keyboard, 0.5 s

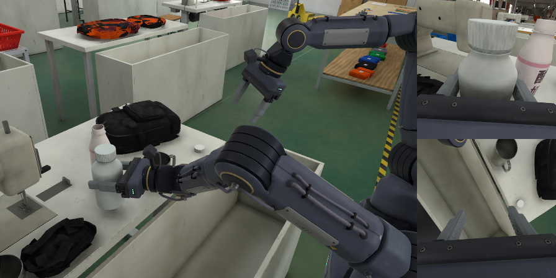R 131 368 778, -37 93 3, -54 -24 80, 74. L -234 528 654, -98 11 14, 14 0 99, 75. Camera 647, 4 52 85, 100 -9 0

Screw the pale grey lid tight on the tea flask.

L> a41 f29 s11 q4 x6
